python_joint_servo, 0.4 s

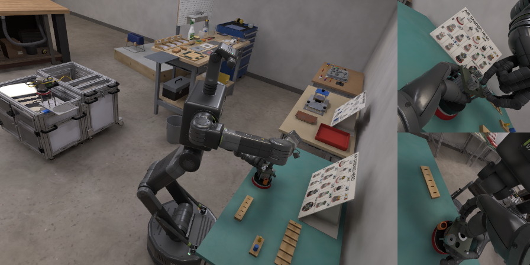R joints 91 5 -108 75 -57 98 48, 366 -14 947, 0 0 -100, -94 -34 1, 25, tips 15 27 124, 24 67 125, 6 66 125, -10 41 61, -22 39 55. L joints -16 10 -19 110 69 -14 22, 388 16 895, 33 -94 -9, -94 -33 1, 52, tips 9 -15 127, 28 -86 127, 2 -80 132, -13 -118 118, -30 -109 99. Torso joints 347. Base. Camera 105 -1127 1840, -9 82 -56, 97 21 14
right.servo_j([1.596, 0.079, -1.876, 1.315, -0.988, 1.717, 0.838])
right.gripper.move(0.025)
right.move_thumb(0.015, 0.027, 0.124)
right.move_index(0.024, 0.067, 0.125)
right.move_middle(0.006, 0.066, 0.125)
right.move_ring(-0.010, 0.041, 0.061)
right.move_little(-0.022, 0.039, 0.055)
left.servo_j([-0.273, 0.168, -0.329, 1.919, 1.199, -0.244, 0.385])
left.gripper.move(0.052)
left.move_thumb(0.009, -0.015, 0.127)
left.move_index(0.028, -0.086, 0.127)
left.move_middle(0.002, -0.080, 0.132)
left.move_ring(-0.013, -0.118, 0.118)
left.move_little(-0.030, -0.109, 0.099)
torso.move(0.347)
base.move(0.000, 0.000, 0.000)

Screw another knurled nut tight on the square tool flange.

right.servo_j([1.627, -0.032, -1.896, 1.480, -1.349, 1.888, 0.233])
right.gripper.move(0.026)
right.move_thumb(0.015, 0.026, 0.125)
right.move_middle(0.007, 0.067, 0.125)
right.move_ring(-0.010, 0.040, 0.066)
right.move_little(-0.021, 0.039, 0.060)
left.servo_j([-0.270, 0.173, -0.334, 1.919, 1.204, -0.236, 0.376])
left.gripper.move(0.036)
left.move_thumb(0.011, -0.046, 0.123)
left.move_index(0.026, -0.068, 0.127)
left.move_middle(0.002, -0.068, 0.129)
left.move_ring(-0.014, -0.117, 0.118)
left.move_little(-0.031, -0.110, 0.098)
